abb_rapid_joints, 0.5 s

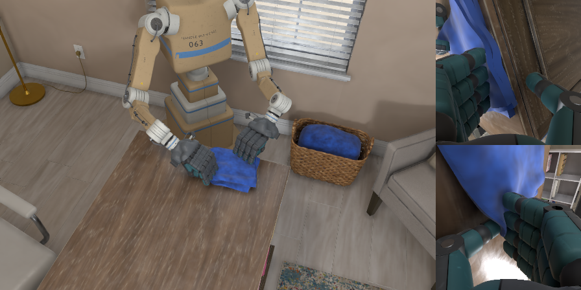R joints 37 37 76 68 -63 -40, 762 -299 825, 66 51 -56, 42 37 83, 1, tips 0 -25 177, 43 2 183, 14 2 183, -14 2 183, -43 2 183. L joints 54 0 60 44 -76 -53, 719 -85 783, 26 -70 -66, -22 63 -75, 57, tips 0 42 180, 43 -41 184, 14 -41 184, -14 -41 184, -43 -41 184. Torso joints 367. Camera 1728 -750 2145, -61 31 -73, 45 89 0
T_ROB_R: MoveAbsJ [37.2,36.6,75.6,67.8,-62.7,-40.2], vmax, fine, tool0;
T_ROB_R: g_MoveTo 1.4;
T_ROB_R: Set_thumb [0.0,-25.2,177.2];
T_ROB_R: Set_index [42.7,2.0,183.3];
T_ROB_R: Set_middle [14.2,2.1,183.3];
T_ROB_R: Set_ring [-14.2,2.1,183.3];
T_ROB_R: Set_little [-42.7,2.0,183.2];
T_ROB_L: MoveAbsJ [54.3,-0.1,60.0,44.3,-76.4,-53.0], vmax, fine, tool0;
T_ROB_L: g_MoveTo 56.8;
T_ROB_L: Set_thumb [0.0,41.8,180.3];
T_ROB_L: Set_index [42.7,-40.8,183.5];
T_ROB_L: Set_middle [14.2,-40.8,183.5];
T_ROB_L: Set_ring [-14.2,-40.8,183.5];
T_ROB_L: Set_little [-42.7,-40.8,183.5];
Set_torso [367.2];

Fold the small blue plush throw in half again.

T_ROB_R: MoveAbsJ [34.4,38.0,79.6,68.6,-62.7,-38.5], vmax, fine, tool0;
T_ROB_R: g_MoveTo 0.0;
T_ROB_R: Set_thumb [0.0,-7.8,171.2];
T_ROB_R: Set_index [42.7,-7.1,178.9];
T_ROB_R: Set_middle [14.2,-7.1,178.9];
T_ROB_R: Set_ring [-14.2,-7.1,178.9];
T_ROB_R: Set_little [-42.7,-6.5,178.6];
T_ROB_L: MoveAbsJ [52.2,0.2,63.4,43.8,-78.5,-52.3], vmax, fine, tool0;
T_ROB_L: g_MoveTo 53.3;
T_ROB_L: Set_thumb [0.0,41.6,180.4];
T_ROB_L: Set_index [42.7,-37.3,183.5];
T_ROB_L: Set_middle [14.2,-37.3,183.5];
T_ROB_L: Set_ring [-14.2,-37.3,183.5];
T_ROB_L: Set_little [-42.7,-37.3,183.5];
